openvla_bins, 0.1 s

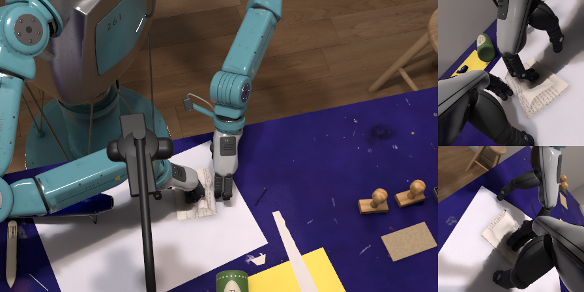R -99 107 1411, -23 52 83, 96 0 27, 50, tips 15 15 124, 21 80 125, 4 80 125. L -3 65 1446, -12 44 89, -12 -90 43, 78, tips 15 0 124, 21 -93 125, 4 -93 125. Camera 2065, 7 -48 -88

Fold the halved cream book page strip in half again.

128 128 128 128 128 128 133 128 128 128 128 127 128 128 128 128 128 128 127 128 128 128 207 128 128 128 128 128 128 128 128 128
